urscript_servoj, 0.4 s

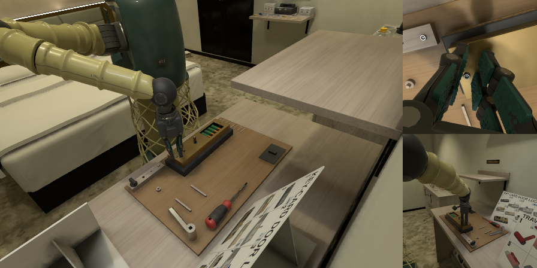R joints 114 38 56 111 -79 -66 -106, 688 -133 84, 1 0 -100, 14 99 0, 16. Torso joints 605. Base. Camera 1304 -265 620, -74 29 -61, 42 90 -9
servoj([1.9814, 0.6665, 0.9718, 1.9453, -1.3803, -1.1496, -1.8540])
rq_move(218)
set_torso([0.605])
set_base([0.000, 0.000, 0.0000])

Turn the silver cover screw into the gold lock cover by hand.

servoj([1.9545, 0.6953, 1.0052, 1.9435, -1.3975, -1.1790, -2.5332])
rq_move(219)
